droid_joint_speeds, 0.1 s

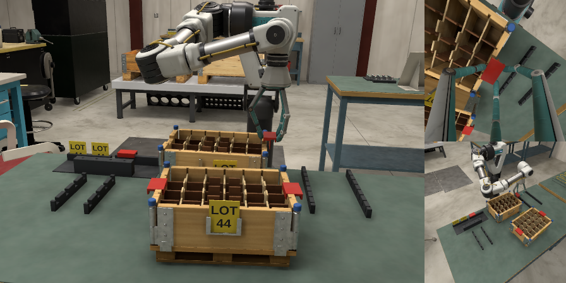R joints 71 20 -71 109 -104 107 173, 384 37 164, 0 1 -100, -1 100 1, 43, tips 0 -31 200, 20 15 199, -21 15 199. Torso joints 445. Base. Camera 1520 -5 507, -94 -11 -31, -13 99 2

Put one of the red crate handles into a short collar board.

[0.05, 0.01, -0.06, 0.00, 0.04, -0.05, 0.02, 0.77, 0.000, 0.000, 0.000, 0.000, 0.000, 0.000, 0.000, 0.000, 0.000, 0.000, 0.000, 0.000, 0.00]
